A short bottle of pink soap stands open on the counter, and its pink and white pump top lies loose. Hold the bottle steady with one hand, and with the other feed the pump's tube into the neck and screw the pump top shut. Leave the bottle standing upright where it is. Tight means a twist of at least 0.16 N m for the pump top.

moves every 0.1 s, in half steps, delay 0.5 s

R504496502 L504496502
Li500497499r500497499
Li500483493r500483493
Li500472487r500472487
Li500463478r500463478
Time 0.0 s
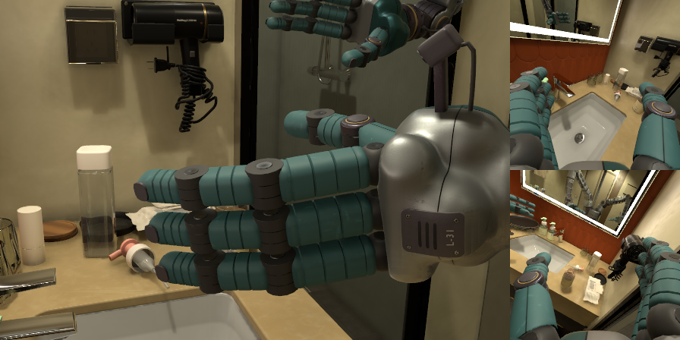C514 R531499529418507443445460573202t500381732i537616735m500616735r463616735e667402576 L503529376414507551548479585202t500620732i537383734m500383734r463383734e594412324

Li500474482r500474482
Li500481485r500481485
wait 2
R503502499 L500498504t500499500m500501500
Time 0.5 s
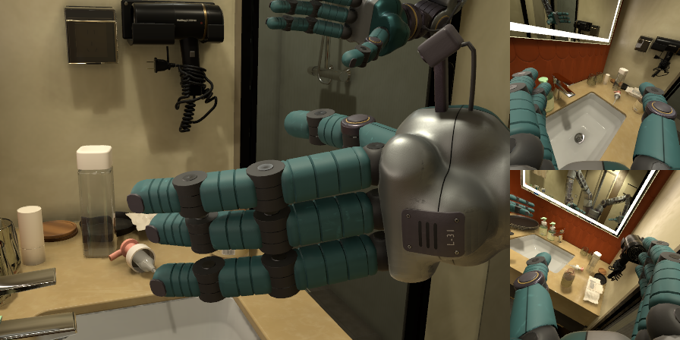C514 R531499529418507443445460573202t500381732i537616735m500616735r463616735e668402576 L503529376414507551548479585202t500620732i537355721m500383734r463355721e594412324

R503520488496506498500t500506500i500494500m500494500r500494500 L494506524495506498500t500494500m500506500
R503544473493512497500t500511500i500489500m500489500r500489500 L484516550490512493500t500489500m500512500
R504570458489518495500t500511500i500489500m500489500r500489500 L473524578485518489500t500489500m500512500
R503588449486522492500t500509499i500489499m500489499r500489499 L468532595482520485500t500491500m500511500
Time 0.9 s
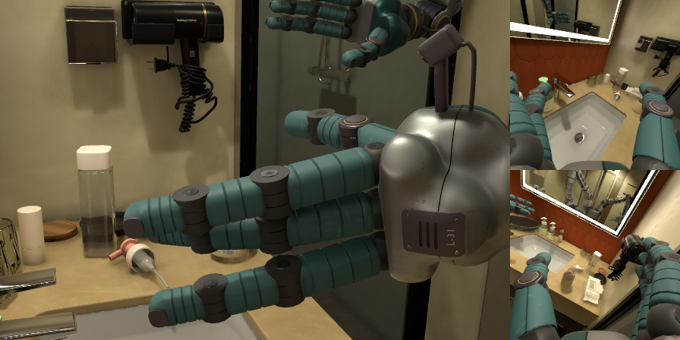C514 R531499529418507443445460573202t500381732i537616735m500616735r463616735e668402576 L503529376414507551548479585202t500620732i537337707m500383734r463337707e594412324

R505596445484524491500t500507500i500489500m500489500r500489500 L464536604479522484500t500493500m500511500
R506598443485524489500t500506500i500489500m500489500r500489500 L464536604480524482500t500494500m500511500
R506598443487524490500t500506500i500488500m500488500r500488500 L464536602478524481500t500494499m500511499
R505596441487524490500t500507500i500489500m500489500r500489500 L464536602478522481500t500493499m500511500
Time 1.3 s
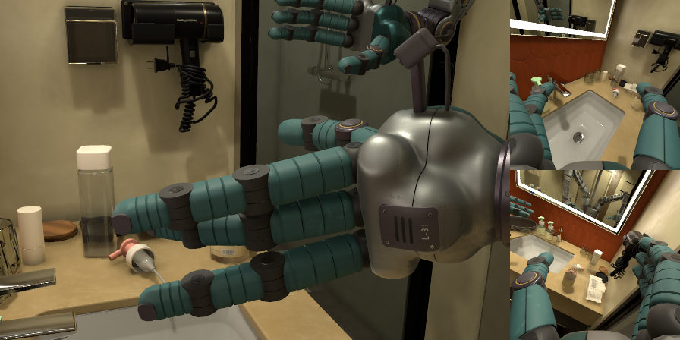C514 R530504526416507447448463577190t500389733i537607735m500607735r463607735e666404577 L501532382417511555553481583190t500611732i537336707m500393735r463336707e592412326

R505596441485524489500t500508499i500489500m500489500r500489500 L462536603475520482500t500492499m500512500
R504596443485524489500t500509499i500488500m500488500r500488500 L458536602473520483500t500491500m500513500
R503596444485524489500t500509499i500488500m500488500r500488500e427618482 L453534599470518484500t500491500m500512500
R502596444487524490500t500510500i500490500m500490500r500490500e431624477 L447534597466516482500t500491500m500512500
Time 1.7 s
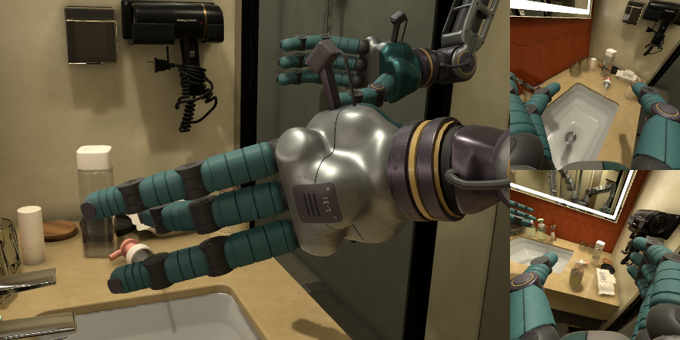C514 R530524516409507460460474588167t500398733i537594735m500594735r463594735e657419582 L493541403429526566564485575167t500602733i537336707m500407735r463336707e586410336

R500596443485524489500t500511500i500495500m500495500r500495500e436630471 L443536597462514483500t500491500m500512500
R498594446487524490500t500511500i500497500m500497500r500497500e440628462 L438536593459514484500t500490500m500512500e477494564
R490588454489520491500t500511500i500498500m500498500r500498500e448616459 L437534586460510486500t500490500m500512500e458504630
R482582457491516491500t500501500i500498500m500498500r500498500e456602456 L438532573463508490500t500489500m500512500e459506653
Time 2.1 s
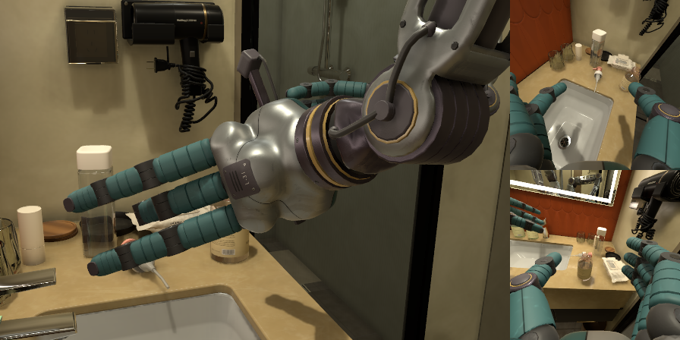C514 R530544505404510475474485595143t500408732i537579735m500579735r463579735e643439581 L485550423444544570574488566142t500593732i537336707m500422734r463336707e579409348

R469570471492512494500t500507500i500494500m500494500r500494500e465580460 L444536575468508492500t500489500m500511500e460516671
R459560484t500504500i500499500m500499500r500499500e474558466 L446544576472504494500t500490500m500505500e462536645
R452544494497502497500t500505500i500499500m500499500r500499500 L463544553481500498500t500490500m500504500e471542599
R461528498i500502500m500502500r500502500 L479534532t500488500m500502500
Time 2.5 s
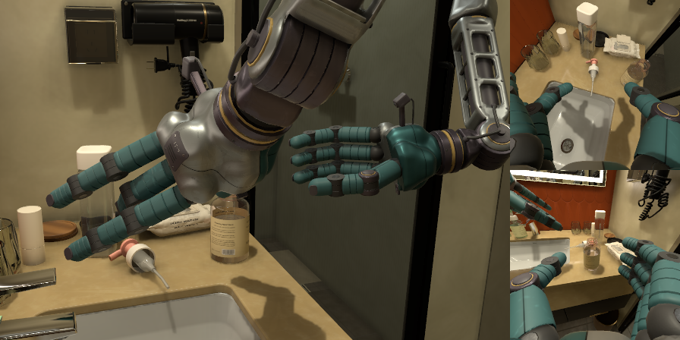C514 R529564494402514490489495599124t500420732i537572735m500572735r463572735e630465576 L474560442459565563580494559117t500582732i537336707m500437734r463336707e572410363

R479514497i500502500m500502500r500502500 L493520515t500488500
R493502501 L500508504t500488500
Lt500498499i500501501m500505499r500501501
Lt500493498i500508507m500515497r500508507
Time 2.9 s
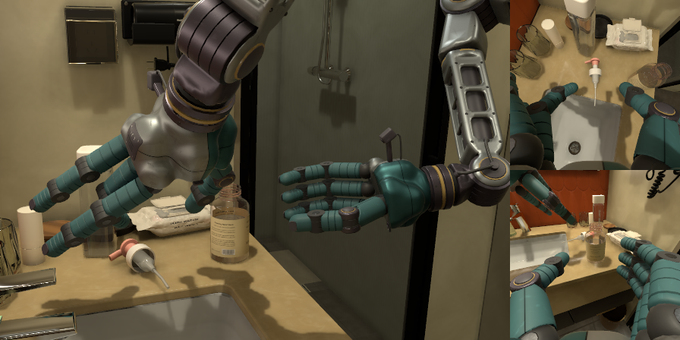C514 R522579489401516497497500600114t500425732i537568735m500568735r463568735e622483568 L464569455467578553584498555094t500570732i537336706m500448734r463336706e564414390

Lt500496500i500499500m500499500r500499500
R502496501 L503498499t500493500i500502501m500503500r500502501
Lt500499501i500496496m500492502r500496496
R504494502 L505494498m500495501
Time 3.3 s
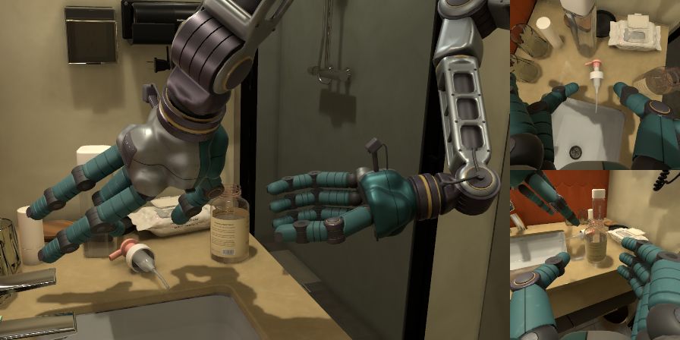C514 R517582489402517497497500600115t500427732i537570735m500570735r463570735e621486565 L461573458466579551583500555079t500557732i537336706m500450734r463336706e562418397

R504492502 Li500497498r500497498
R504492502
hold
hold
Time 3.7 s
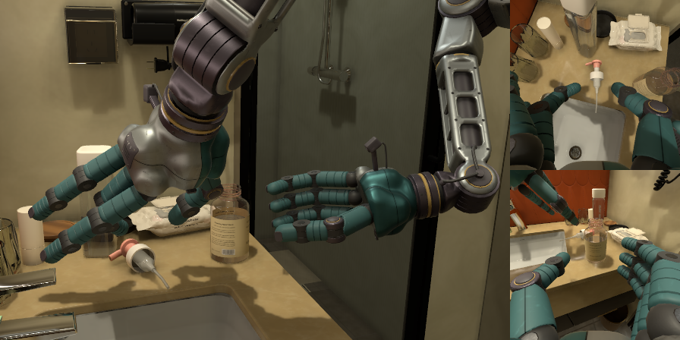C514 R517582489402518497497500600115t500427732i537570735m500570735r463570735e621485566 L461574458465579551583500556068t500552731i537339709m500455734r463339709e562418396

R479500502t500503500i500497500m500497500r500497500 L496512514t500497500m500503500
R453506501t500505500i500495500m500495500r500495500 L490532526t500495500m500505500
R429510501t500505500 L484552541m500505500
R423514500t500505500i500495500m500495500r500495500e481514474 L480560544t500498500
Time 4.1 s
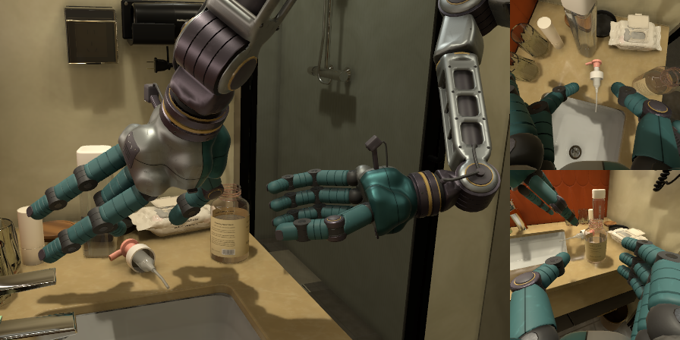C514 R518582489402518497497500600115t500427732i537570735m500570735r463570735e621485566 L462573458465579551583500556074t500553732i537335706m500450735r463335706e562418396

R432510500t500502500i500499500m500499500r500499500 L483554538t500492499i500504504m500511498r500504504
R447506500t500508500i500496500m500496500r500496500 L489546530t500498500i500501500m500503500r500501500
R463500499t500504500i500495500m500495500r500495500 L491534520t500493499i500504503m500509498r500504503
R474500499t500507500i500492500m500492500r500492500 L496526514t500501500i500498498m500495501r500497498
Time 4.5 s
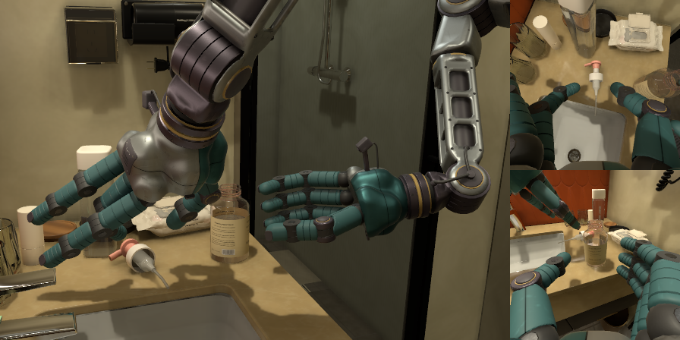C514 R511583489402517497497500600109t500430732i537567735m500567735r463567735e619485564 L460578461466579551583500555068t500550732i537336706m500454735r463336706e560421398

R485500500t500510500i500489500m500489500r500489500 L498512505m500495501
R491498500t500512500i500488500m500488500r500488500 Li500497498
Rt500512500i500488500m500488500r500488500
Rt500512500i500488500m500488500r500488500
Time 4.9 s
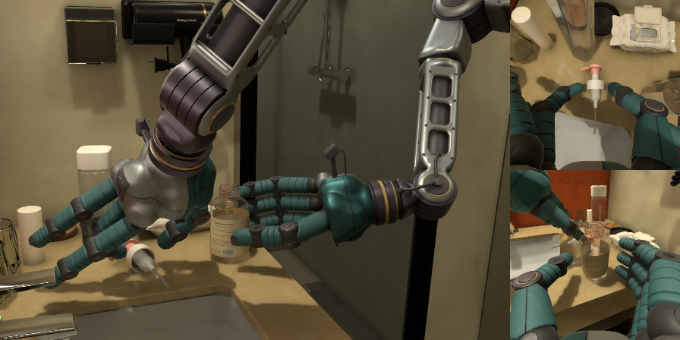C514 R497585489401517497497500600098t500436732i537562735m500562735r463562735e615487559 L456590468467579551584500555055t500545731i537339709m500461734r463339709e555434405

Rt500502500i500499500m500499500r500499500 L504496502
Rt500506498i500498499m500498499r500497499
Rt500515496i500495498m500494498r500493498
Rt500521494i500490497m500489497r500489497
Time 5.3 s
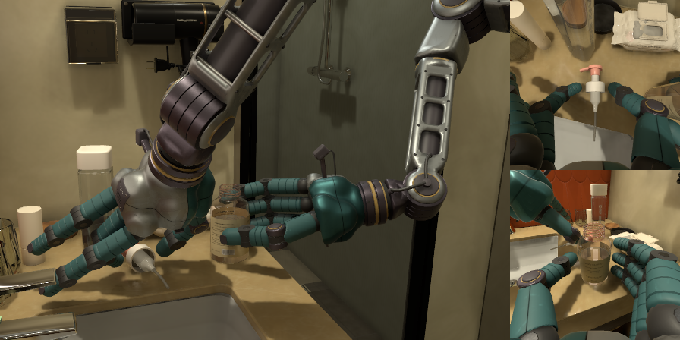C514 R494586489402517496496500600077t500445732i537550735m500550735r463550735e615487557 L455592469466579551583500556060t500545731i537335706m500457735r463336707e555437405

Ri500491498
Rt500521495i500490498m500488498r500488498 L504494502
hold
L504494502
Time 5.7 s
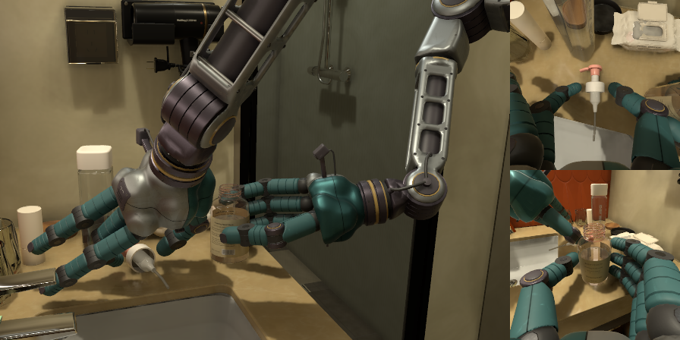C514 R494586489402518497496500600067t500451732i537545734m500546735r463546735e614487557 L455592469466579551583500556061t500545731i537336707m500456735r463336707e555436405

hold
hold
L502498501
L502502501
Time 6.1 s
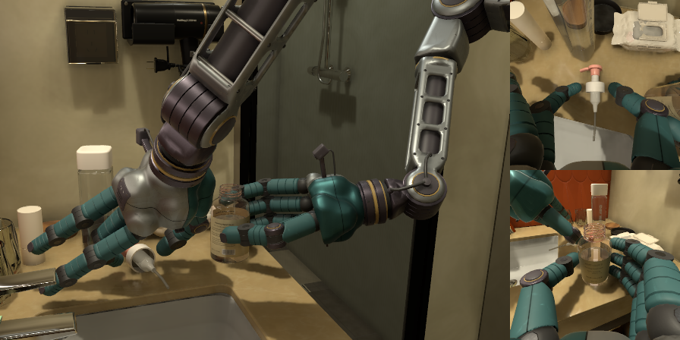C514 R494586489402518497497500600065t500452731i537544734m500545734r463546734e614487557 L455592469466579551583500556061t500545731i537336707m500456735r463336707e555436405

L504508502e494522499
L504508500
L503508499
L502506501
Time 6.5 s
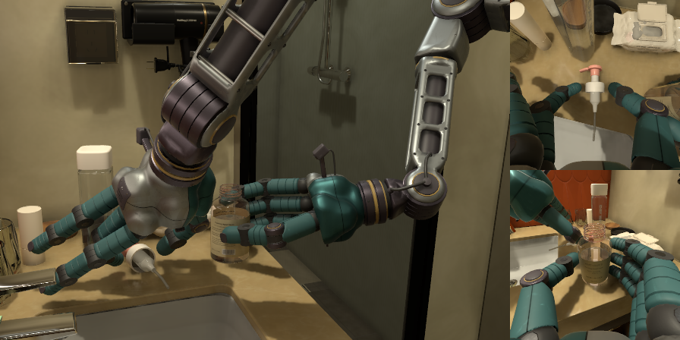C514 R494586489402518497497500600065t500452731i537544734m500545734r463545735e614487557 L455592469466579551583500556061t500546731i537336707m500456735r463336707e555436405

L504508502
L504510500
L504504500t500496501m500505500
L504496500
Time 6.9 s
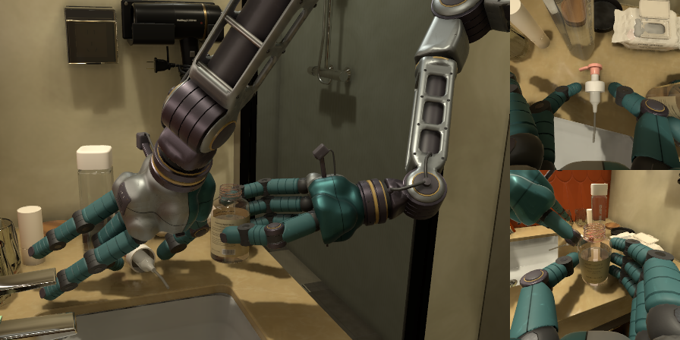C514 R494586489402518497497500600065t500452731i537544734m500545734r463545735e614487557 L455594469466579551583500556061t500546731i537336707m500456735r463336707e554438404

R502496501 Lt500496501m500505500
Lt500497499i500501501m500503499r500501501
L502496501t500497499i500505504m500505499r500508507
Lt500497499i500507506r500510508
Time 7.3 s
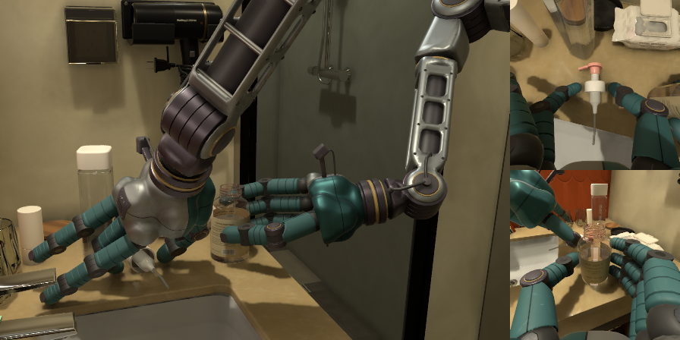C514 R494586489402518497497500600065t500452731i537544734m500545734r463545735e614487557 L455596469466579551583500556060t500545731i537336707m500456735r463336707e554440404

L502496501i500507506r500510508
Lt500496501i500495496m500502501r500493494
L504494500m500503501
Lt500496501m500503501
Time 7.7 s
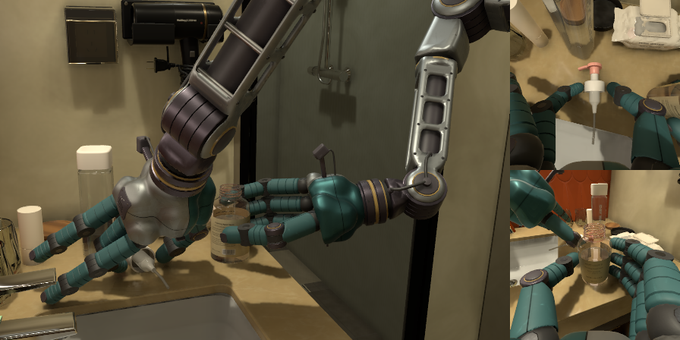C514 R494586489402518497497500600065t500452731i537544734m500545734r463545735e614487557 L456596469466579551583500556051t500542732i537336707m500462734r463337707e554439404

L502494501t500499500m500501500
Lt500496498i500500499m500506498r500502502
Lt500493497i500505504m500511496r500510508
Lt500491497i500510508m500514495
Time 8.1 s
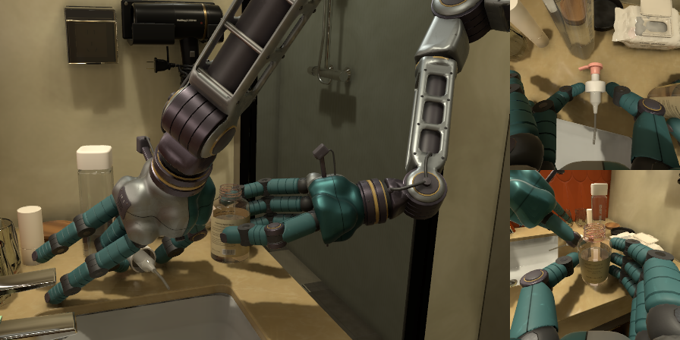C514 R494586489402518497497500600065t500452731i537544734m500545734r463545735e614487557 L456596469466579551583500556045t500539732i537339710m500466734r463341711e554439404

Li500509507m500513496r500510508
Li500507505m500513496r500510507
L505492498i500504503r500510507
L512476488i500501501r500511507
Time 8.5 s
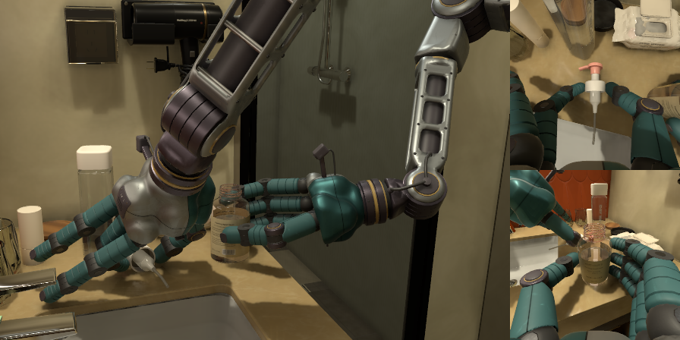C514 R494586489402518497497500600065t500452731i537544734m500545734r463545735e614487557 L455595469466579551583500556042t500537732i537340711m500467735r463337708e554439404

L523454478503500499500i500500499r500511507
L534424478510500502500r500511506
L542404490521502507500i500502501r500511506e520450399
L544396514530504511500i500508505r500511506e520470375
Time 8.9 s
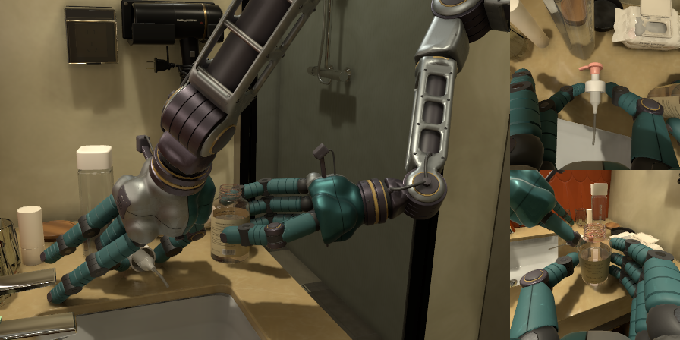C514 R494586489402518497497500600065t500452731i537544734m500545734r463545735e614487557 L455595469465579551583501556040t500536732i537357724m500468734r463350717e554439404

L541398530538506513500i500509505r500510505
R502496501 L539402544542508515500i500506503r500508504
L538402546542508515500i500503501
L539402549543506517500i500504502
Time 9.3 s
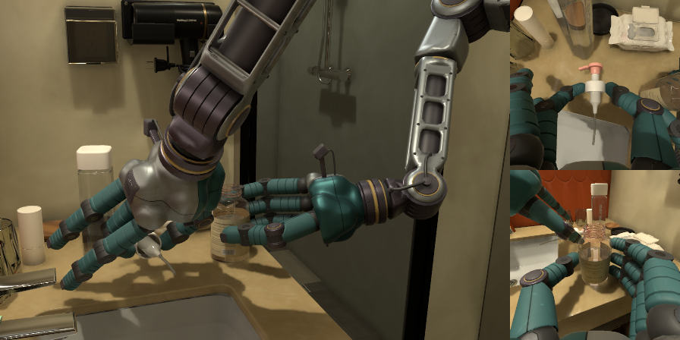C514 R494586489402518497497500600065t500452731i537544734m500545734r463545735e614487557 L460585466464576553583500556040t500536732i537359724m500468734r463363726e556431397

L538402548543506517500
L536412551542506519500i500505502
L534420555541506521500
L534436561540504523500
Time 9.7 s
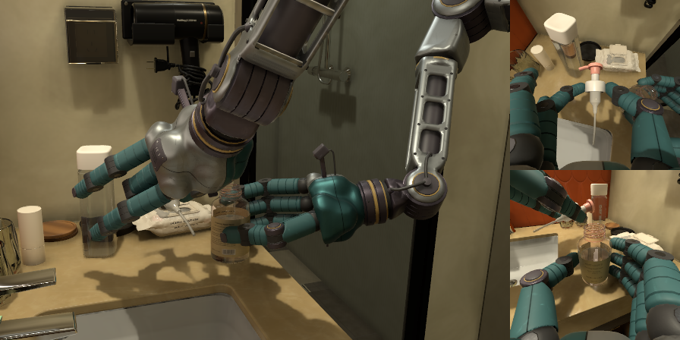C514 R494586489402518497497500600065t500452731i537544734m500545734r463545735e614487557 L467565472458559569584496554040t500536732i537367729m500468734r463375732e561426373

L533446563539500525500i500503501
L530456569539498526500
L528466568536496527500
Rr500487497 L527480561530496525500
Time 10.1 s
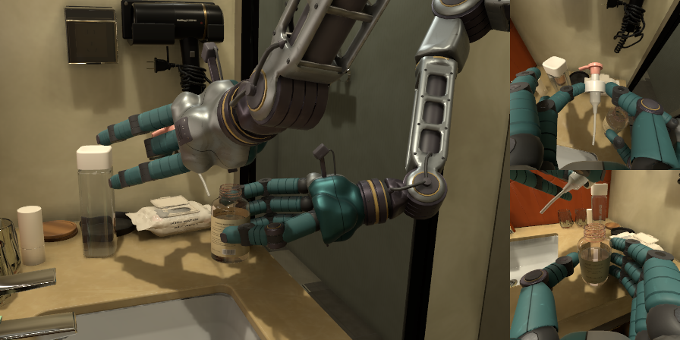C514 R494586489402518497497500600065t500452731i537544734m500545734r463545735e614487557 L474547482455534582586494550040t500536732i537372731m500468734r463376732e563427363

L527490547527496523500
L523506522518496515500
L518522499510498507500
L510518492
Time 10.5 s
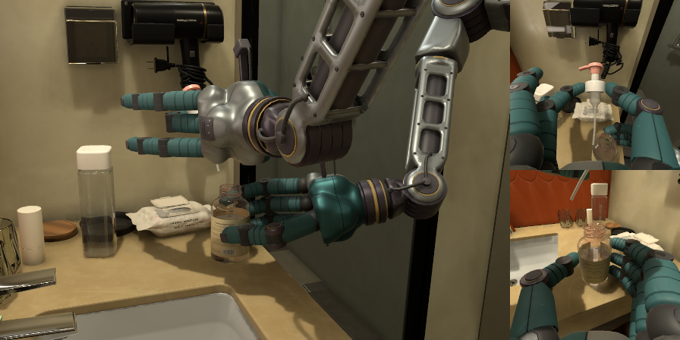C514 R494586489402518497497500600065t500452731i537544734m500545734r463545735e614487557 L480536495451506587587496549040t500536732i537375732m500468734r463376732e560439361

R503496499
L504496502
R502496501
hold
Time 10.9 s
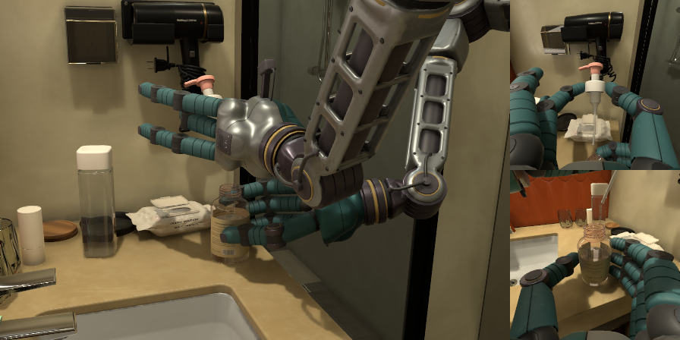C514 R494586489402518497497500600065t500452731i537544734m500545734r463545734e614487557 L484535502449487585586501552040t500536732i537376732m500468734r463376732e555456364

L504500500
L505508498
L509518495
L511526490
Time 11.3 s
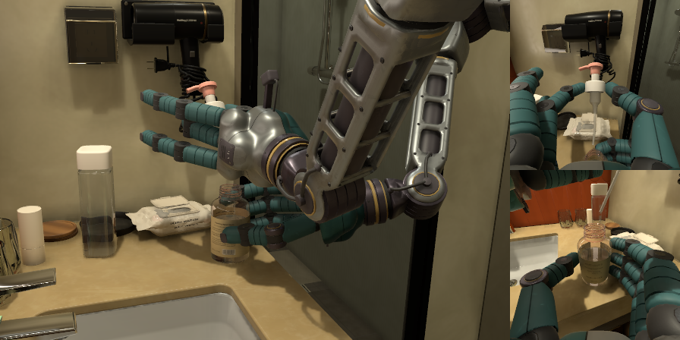C514 R494586489402518497497500600065t500452731i537544734m500545734r463545734e614487557 L484537501449486585586500551040t500536732i537376732m500468734r463376732e555460364

L512530488
L512534488
L516526485495500498500
L520508476484500491500
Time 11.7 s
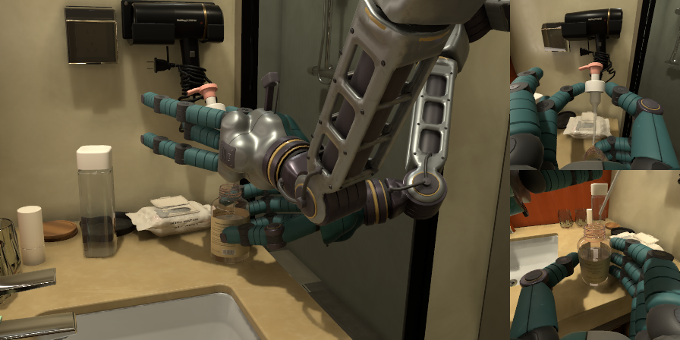C514 R494586489402518497497500600065t500452731i537544734m500545734r463545734e614487557 L485539501449486585586500551040t500536732i537376732m500468734r463376732e555461363

L522490466474498484500e517404473
L526482461463498479500e527370469
L529484460459498475500e535352481
L526480468455498473500
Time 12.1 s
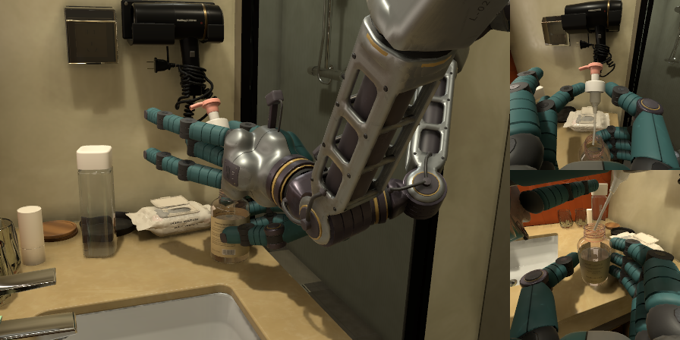C514 R494586489402518497497500600065t500452731i537544734m500545734r463545734e614487557 L487546498449486585586500551040t500536732i537376732m500468734r463376732e555466363

L522484477454494470500
L518482489454490470500t500492498
R504496502 L517486492457486469500
L515486496462482472500
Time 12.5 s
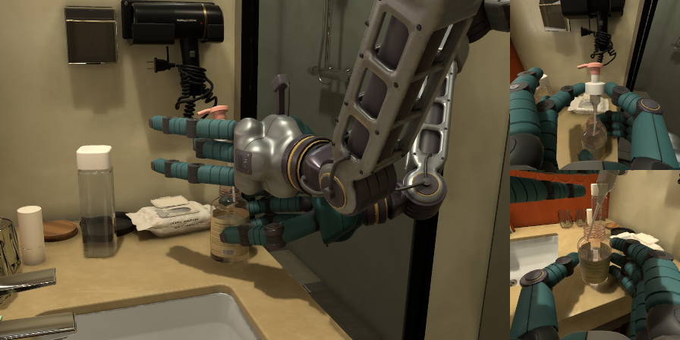C514 R494586489402518497497500600065t500452731i537544734m500545734r463545734e614487557 L491546491447508584585500553038t500536731i537376732m500469734r463376732e558451358

L512488499469482477500
L512490503474482479500
L510492502476482480500
R502496501 L509492504480480482500
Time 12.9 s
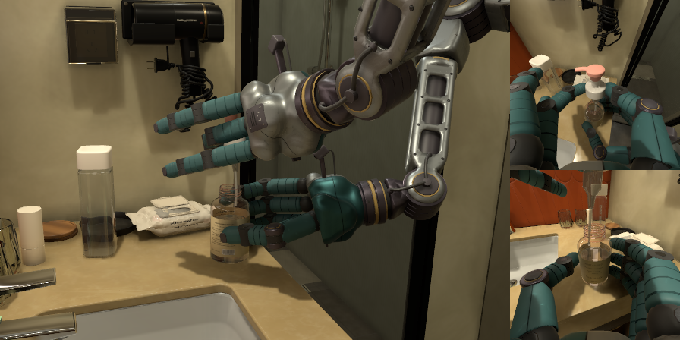C514 R494586489402518497497500600065t500452731i537544734m500545734r463545734e614487557 L494545486448542574581499558034t500534731i537376732m500472733r463376732e566420362

L508492506482480485500
L506492507484480486500
L506492507484480486500
L507494508484478486500
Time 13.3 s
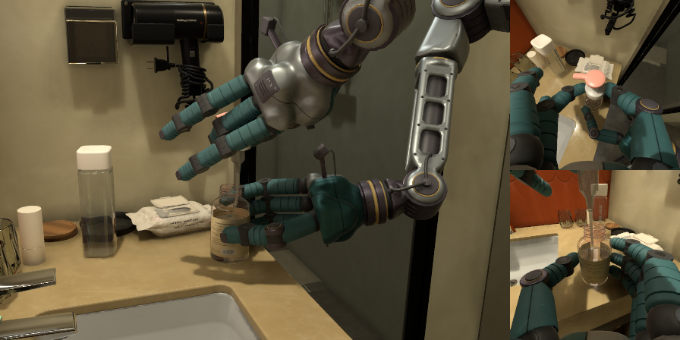C514 R494586489402518496496500600065t500452731i537544734m500545734r463545734e614487557 L497545484449563558574498568034t500534731i537376732m500471733r463376732e575399379

L507494510484476486500
L508494510487476485500
L506494511487476485500
L505496509487476485500
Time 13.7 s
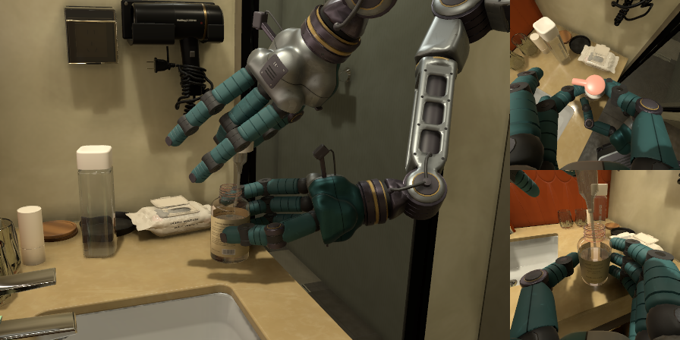C514 R494586489402518497497500600065t500452731i537544734m500545734r463545734e614487557 L498545484450574545564497577035t500534731i537376732m500471733r463376732e582389395

L504496515489472486500m500513497
L504496515490468484500
L506496516490464482500e568530660
L502494519489458480500e565550661
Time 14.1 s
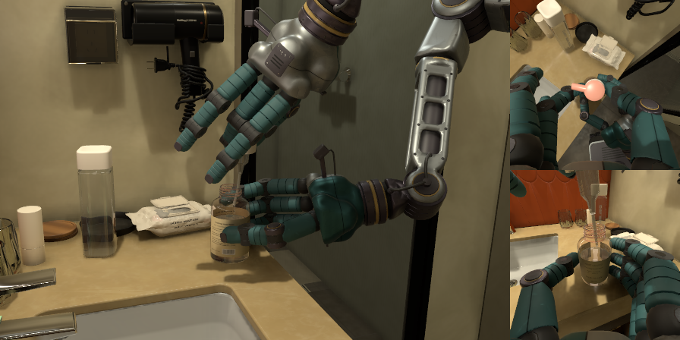C514 R494586489402518496497500600065t500452731i537544734m500545734r463545734e614487557 L499546485453582532552496586036t500534731i537376732m500469733r463376732e590382416

L502496519490450478500e556566657
L501496522492448479500
L497496521494448480500
L494498519498448479500
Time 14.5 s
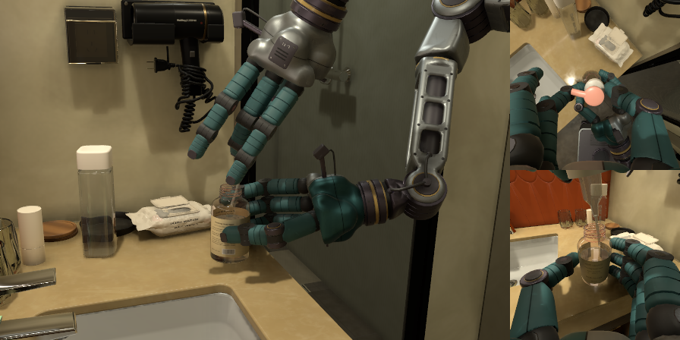C514 R494586489402518497497500600065t500452731i537544734m500545734r463545734e614487557 L500546486459589519534496594037t500534731i537376732m500469734r463376732e601381440

L493500516502448481500
L491502516506446483500
L491502516507446484500
L491500516509448484500
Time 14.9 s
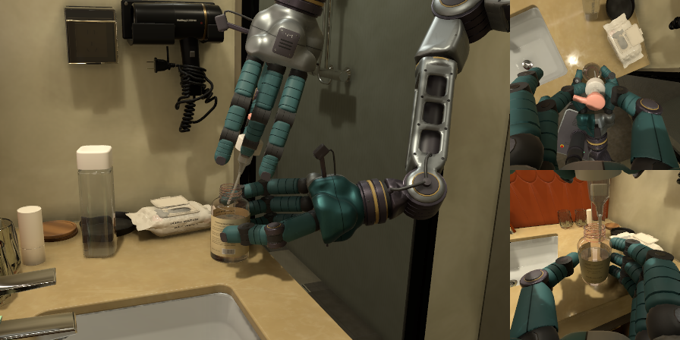C514 R494586489402518496497501600065t500452731i537544734m500545734r463545734e614487557 L501546489471596503499497600036t500534731i537376732m500470734r463376732e611390465

L492500514508452486500
L492500512508456486500
L496500509508464488500
L496498505506476492500
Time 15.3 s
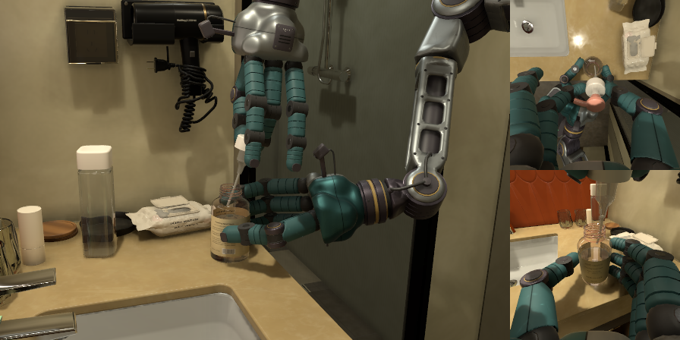C514 R494586489402518497497501600065t500452731i537544734m500545734r463545734e614487557 L500546492486599496461498592037t500535731i537376732m500469734r463376732e610403477

L496502500503486497500
L493508492503494499500
L486514483
L478520475
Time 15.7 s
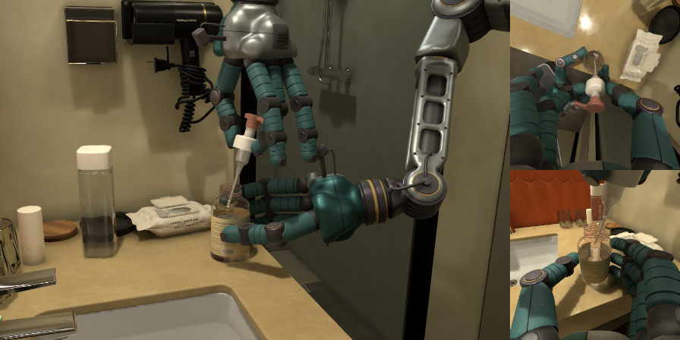C514 R494586489402518497497501600065t500452731i537544734m500545734r463545734e614487557 L499547494497600498432500573039t500535732i537376732m500468735r463376732e603412478

L477522472
L482518476504500502500
L490512482
L497512492
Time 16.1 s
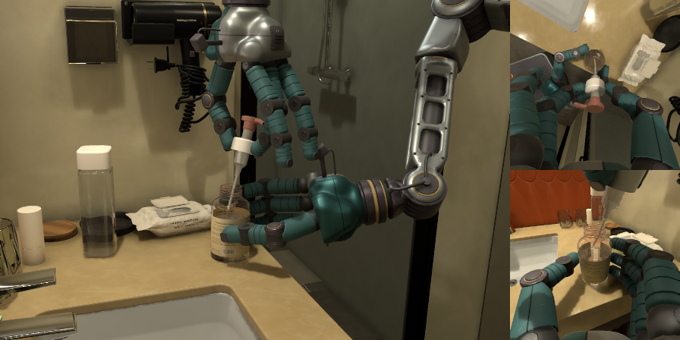C514 R494586489402518497497500600065t500452731i537544734m500545734r463545734e614487557 L497548494500600499425501566040t500536732i537376732m500468735r463376732e599415477

hold
hold
R503496499
L502498496499500502500
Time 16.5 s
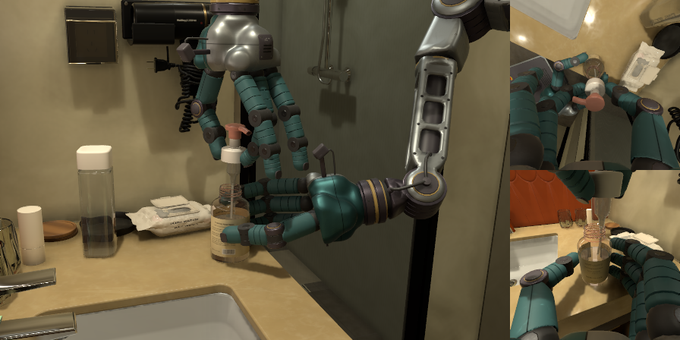C514 R494586489402518497496500600065t500452731i537544734m500545734r463545734e614487557 L493552490500600500425500567039t500535731i537376732m500468735r463376732e595417475

L500506489496500505500
L501516483493500506500
L502530486493500506500
L501538494
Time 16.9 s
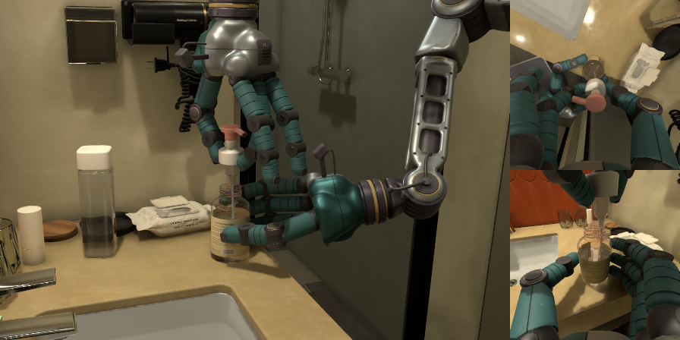C514 R494586489402518497497500600065t500452731i537544734m500545734r463545734e614487557 L493553489500600501425500567034t500534731i537376732m500471734r463376732e594418474

L503538499
L501528498
L501512498
hold
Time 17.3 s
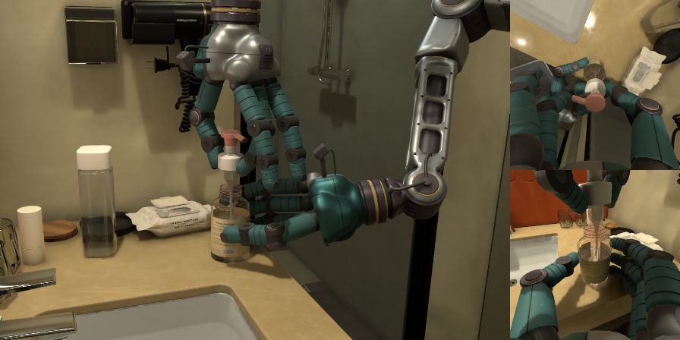C514 R494586489402518497497500600065t500452731i537544734m500545734r463545734e614487557 L492556487498600498425500567036t500534731i537376732m500470734r463376732e595418475

hold
Lt500491498m500515495
hold
hold
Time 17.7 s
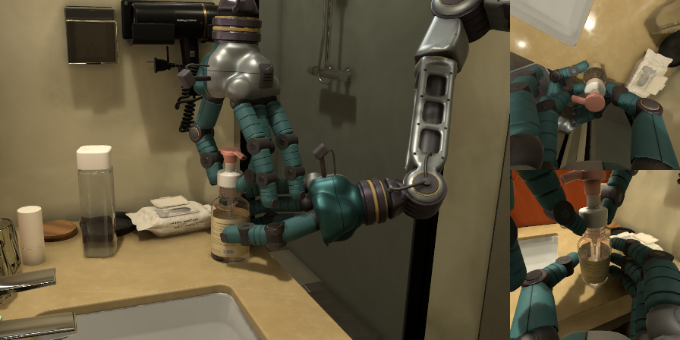C514 R494586489402518497497500600065t500452731i537544734m500545734r463545734e614487557 L492563487497600496425500567038t500535731i537376732m500468735r463376732e594422477

hold
L502496496
hold
hold
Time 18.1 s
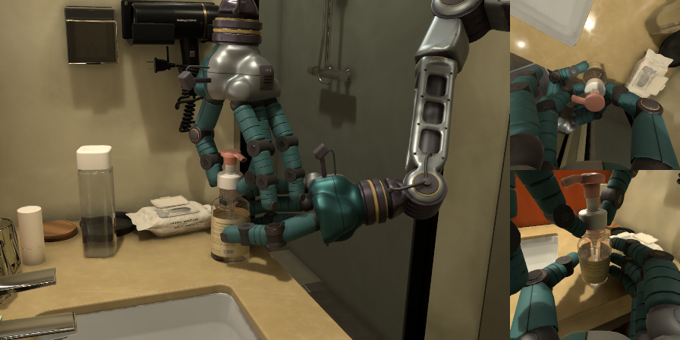C514 R494586489402518497497500600065t500452731i537544734m500545734r463545734e614487557 L492563487497600497425500567040t500536732i537376732m500468735r463376732e594423477

hold
L503498499
L505498502497500501500
L505498502497500503500
